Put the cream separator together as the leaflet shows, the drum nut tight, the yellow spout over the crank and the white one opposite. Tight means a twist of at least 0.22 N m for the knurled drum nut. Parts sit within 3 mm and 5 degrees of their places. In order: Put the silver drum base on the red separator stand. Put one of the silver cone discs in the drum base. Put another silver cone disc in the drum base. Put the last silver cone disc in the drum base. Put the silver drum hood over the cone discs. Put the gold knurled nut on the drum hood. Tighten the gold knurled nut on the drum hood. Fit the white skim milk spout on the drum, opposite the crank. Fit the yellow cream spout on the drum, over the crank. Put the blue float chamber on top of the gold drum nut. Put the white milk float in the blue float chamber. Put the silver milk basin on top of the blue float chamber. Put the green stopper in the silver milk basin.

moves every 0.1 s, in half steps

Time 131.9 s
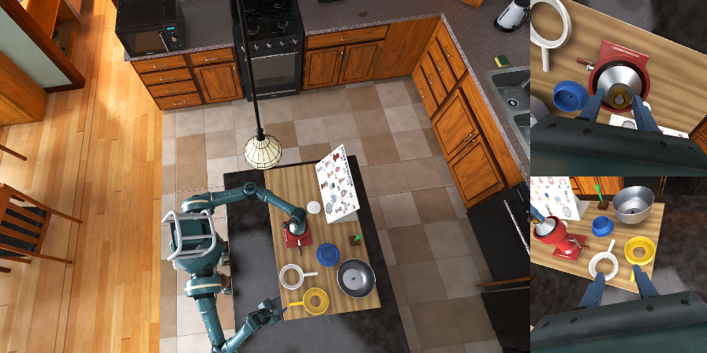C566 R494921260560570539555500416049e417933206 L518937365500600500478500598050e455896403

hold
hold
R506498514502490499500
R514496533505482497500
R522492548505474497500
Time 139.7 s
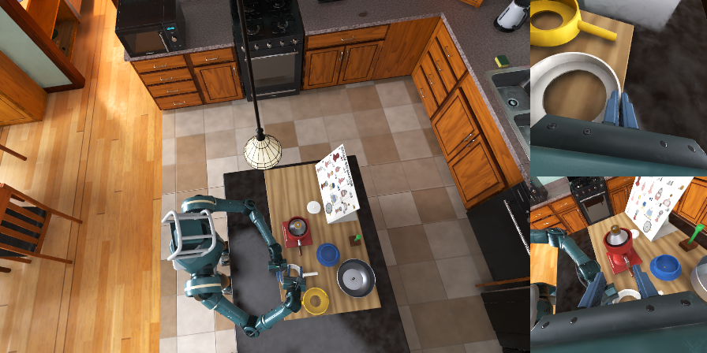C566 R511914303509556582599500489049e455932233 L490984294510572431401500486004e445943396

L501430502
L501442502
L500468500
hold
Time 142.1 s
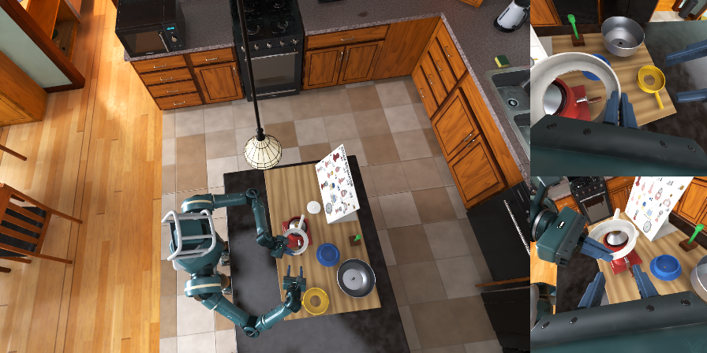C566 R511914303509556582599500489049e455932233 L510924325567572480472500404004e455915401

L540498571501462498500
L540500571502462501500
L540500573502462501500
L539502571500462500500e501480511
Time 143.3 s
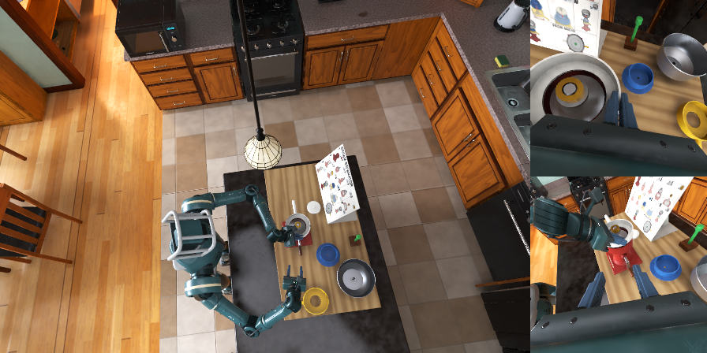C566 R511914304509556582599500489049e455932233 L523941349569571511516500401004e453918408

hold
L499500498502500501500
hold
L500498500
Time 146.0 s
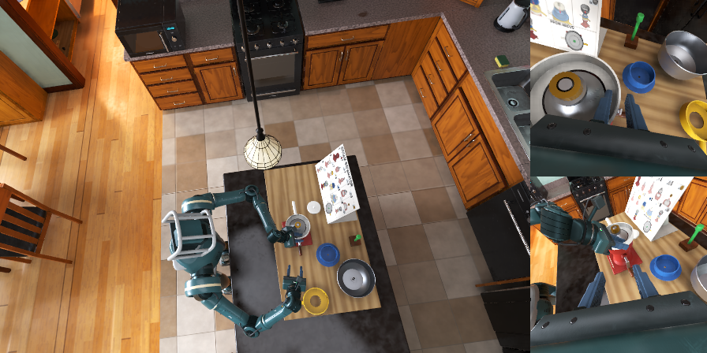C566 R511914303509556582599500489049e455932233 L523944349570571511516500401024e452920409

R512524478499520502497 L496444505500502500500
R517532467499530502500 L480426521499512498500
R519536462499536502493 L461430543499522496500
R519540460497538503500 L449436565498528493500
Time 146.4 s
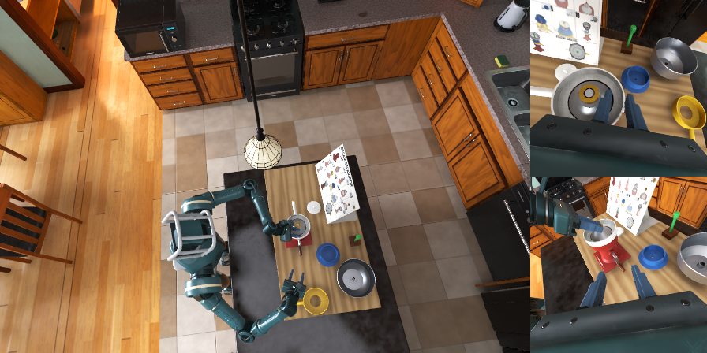C566 R515921296527557578594501467045e449935227 L518930354572569503505499400024e451915416

R519542460497538503500 L441444571498532493500
R522542458497538503500e459516474 L439454572498534493500
R520544456497538503496e460516479 L436462574498534493500
R520542458497538503500 L433472577498534493500
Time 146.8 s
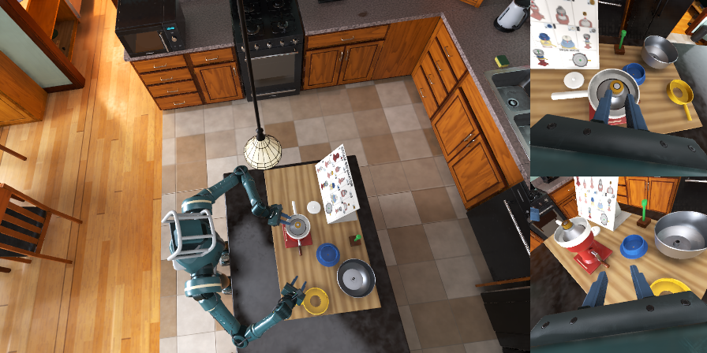C566 R519928289543559569584503445041e441938222 L507921367574566487484497401024e438914438

R518542457498540501500 L431480578500534494500
R518540457498538501500 L431484578500534494500
R519540455499538504497 L431488578498534493500
R519542455499538504500 L429490578498532493500
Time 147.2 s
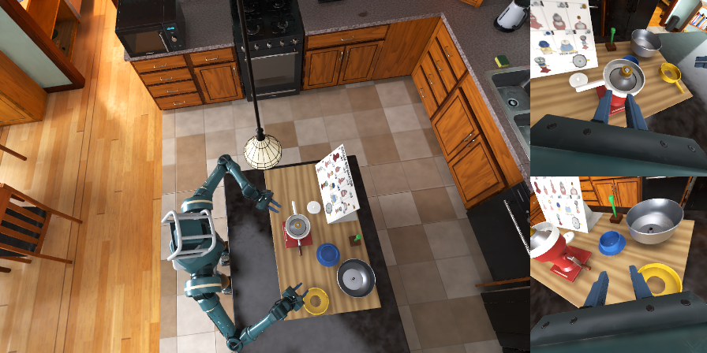C566 R523938279560561551563504422038e434940218 L490917385571561466458498409024e413914457

R517544455497538503500 L428488580498534493500
R517542455497538503500 L429486578498534493500
R517542455497538503496 L434486575498532493500
R517542455498538501500 L446490562497526495500
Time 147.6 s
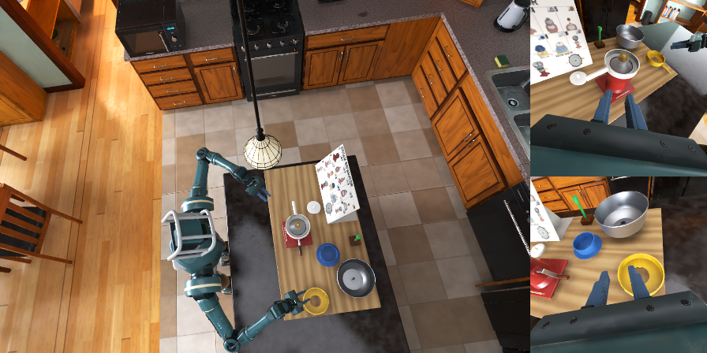C566 R527947269570563532539503408034e429942216 L475914400565557450439499421024e381906465

R515542454498538501500 L462492546499518496500
R515542452497540503500 L481496524
R515542454497540503496
R515542454497538503500 L499502502
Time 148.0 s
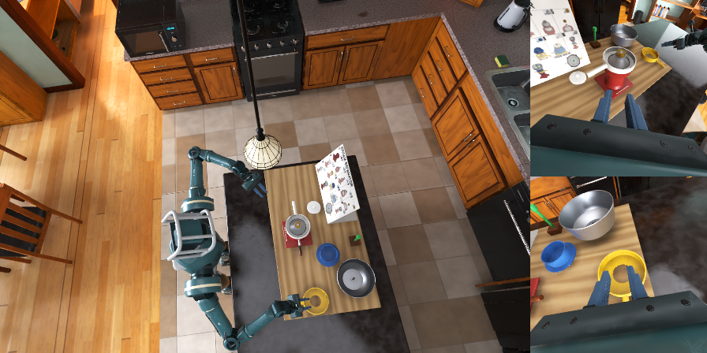C566 R530955260576565511512502401030e428946218 L472914405562556446434500425024e371900465

R515542454497538503500
R513540454497538503500
R512540458497536503500
R510532465497530503500
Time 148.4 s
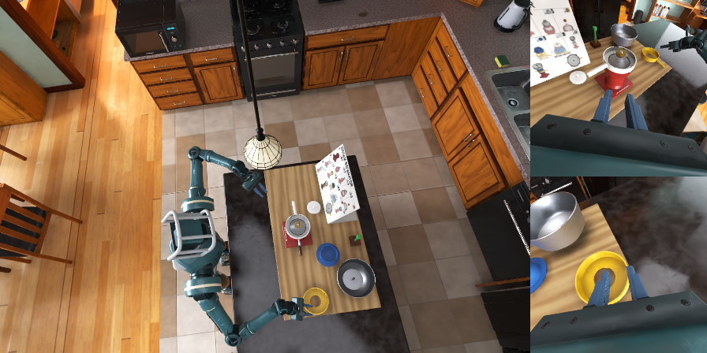C566 R533964251574567490486501401030e429950222 L472914405562556446434500424024e371900465

R507522475498522501503
R501510488500512500500
R499504496500504500496
hold
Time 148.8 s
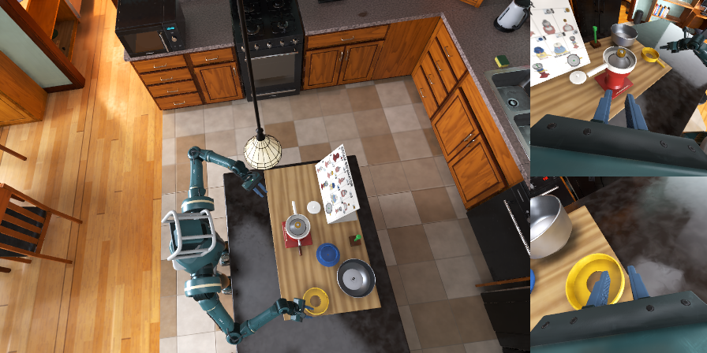C566 R533966248573567484479500402028e429952224 L472914405562556446434500424024e371900465

hold
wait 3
R511520497
R520542495
R522552496
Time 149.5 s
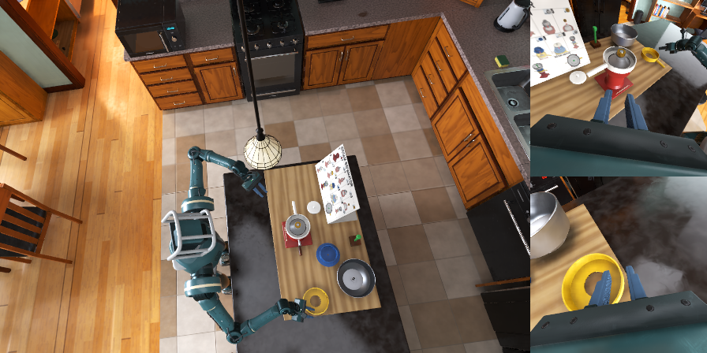C566 R535968248573567484479500402027e430953225 L472914405562556446434500424024e371900465

R518548495
R516540496
R513536497
R511530499
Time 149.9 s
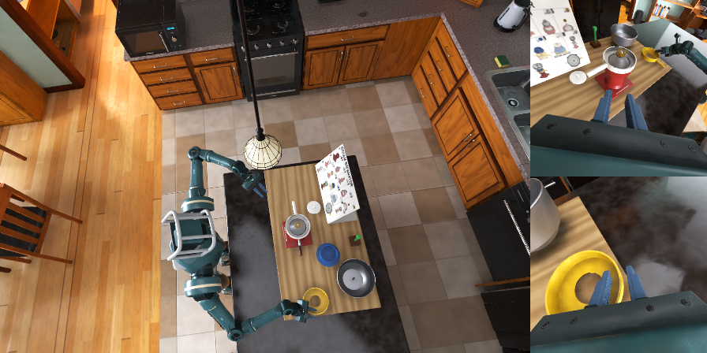C566 R539979247573567484479500402027e430955228 L472914405562556446434500424024e371900465

R509526496
R507516498
hold
R499500502
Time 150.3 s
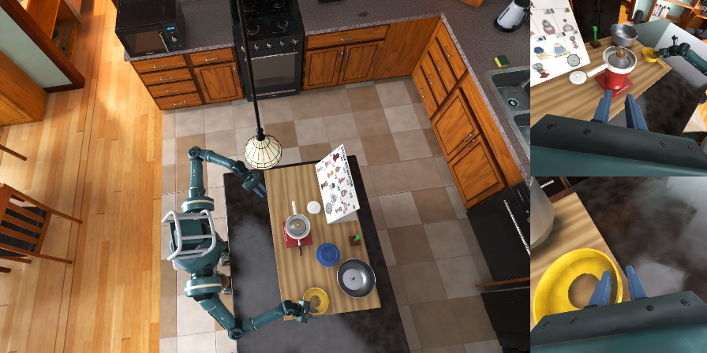C566 R540982246573567484479500402027e430956229 L472914405562556446434500424024e371900465

R498500501500500500473
hold
hold
hold
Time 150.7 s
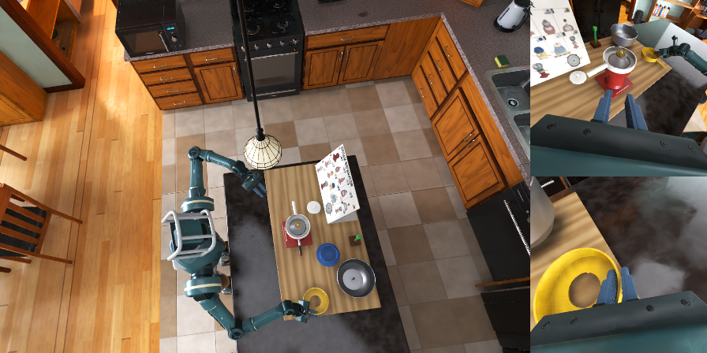C566 R540982247573567484479500402007e430956229 L472914405562556446434500424024e371900465

hold
hold
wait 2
R502468501
R502440501
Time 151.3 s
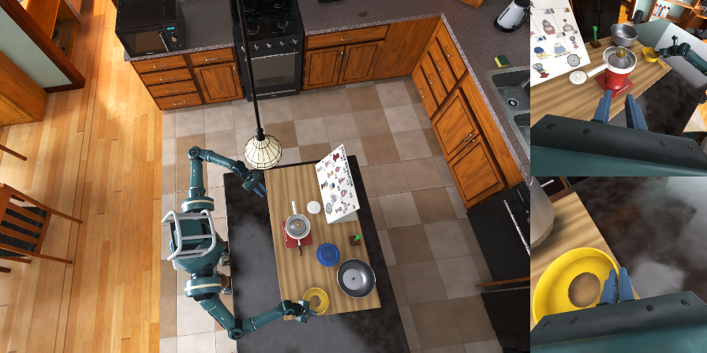C566 R540980247573567484479500402005e431955229 L472914405562556446434500424024e371900465

R501430498
R498442499
R500464500
hold
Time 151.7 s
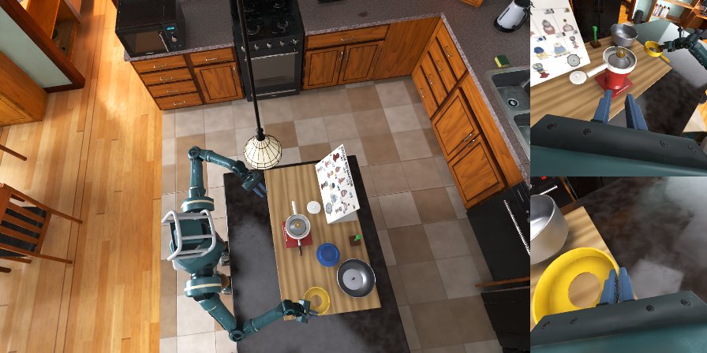C566 R540969246573567484479500402004e433952227 L472914405562556446434500424024e371900465

hold
hold
hold
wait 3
R501488527500490500500
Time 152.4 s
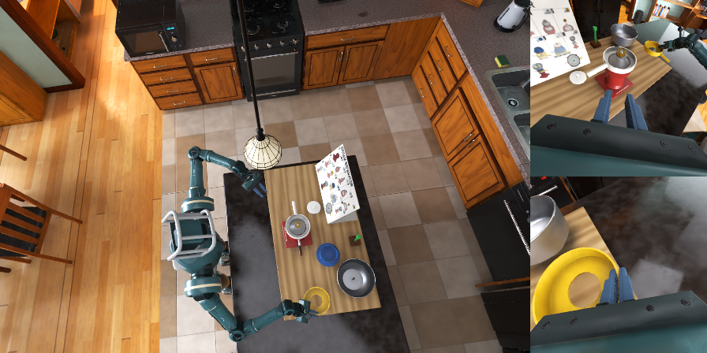C566 R540969246573567484479500402004e433952227 L472914405562556446434500424024e371900465

R501472556500480500500
R500456581500470500500
R502452592502464501500
R501450600502460501500
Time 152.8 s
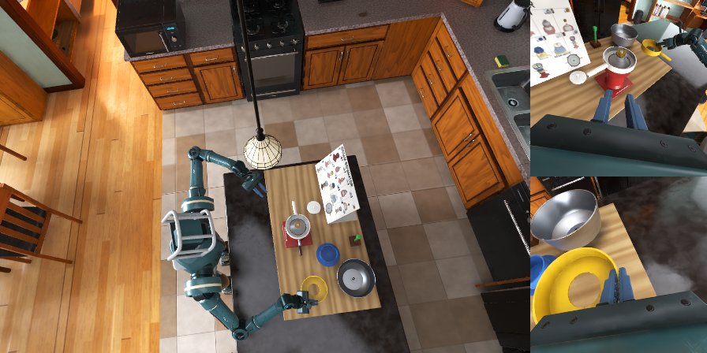C566 R540960264574567501502500400004e437950229 L472914405562556446434500424024e371900465

R501448602501460498500
R500448599501460498500
R498448597500460500500
R498448599502460501500
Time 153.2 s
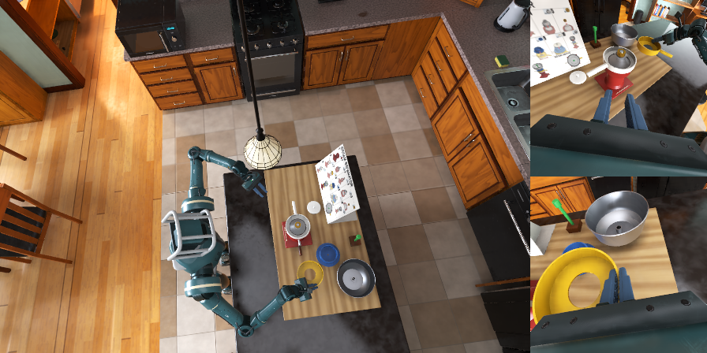C566 R540950282572567520527499404004e445947233 L472914405562556446434500424024e371900465

R498448599502462501500
R498450599500462500500
R497448601500460500500
R498448599500460500500
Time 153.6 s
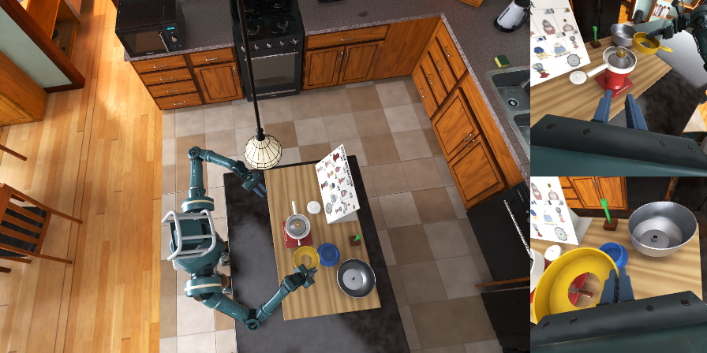C566 R539939306562567541556499417004e454942241 L472914405562556446434500424024e371900465

R496448596502462501500
R496448596502462501500
R496450598500460500500
R493454600500460500500
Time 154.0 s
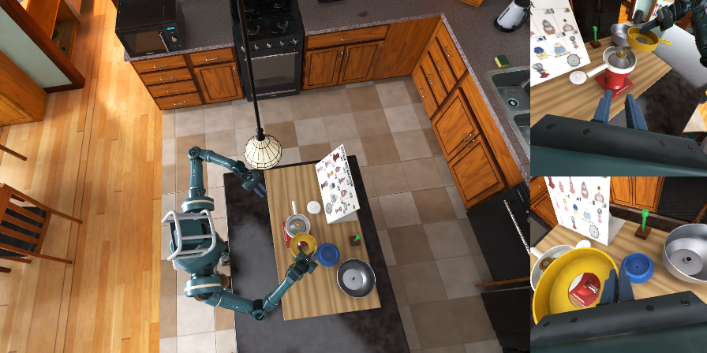C566 R538928326548567557577500436004e463934253 L472914405562556446435500424024e371900465

R493462602502462499500
R495472602502462499500
R495482602500462500500e523466581
R494490604500462500500
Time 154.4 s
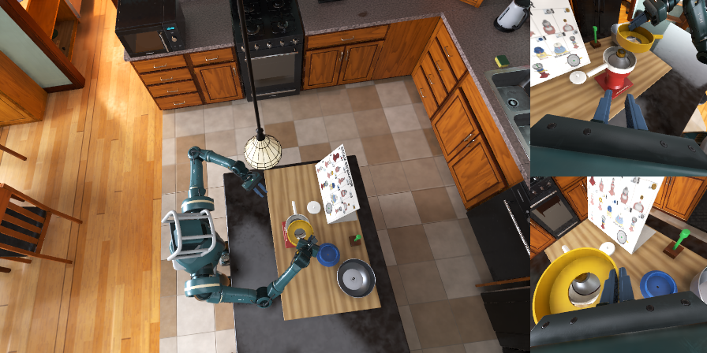C566 R537923347530567568592500460004e469926268 L472914405562556446435500424024e371900465

R492498606500462500500 L500500500
R494518581500470500500
R497536557500480500500
R500548529502490501500
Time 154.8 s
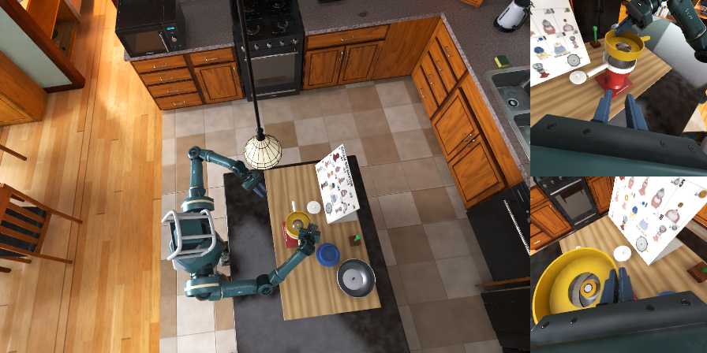C566 R536928363516567573598500479005e471921282 L472914405562556446435500424024e371900465

R499546510
R501530498
R499512498
hold
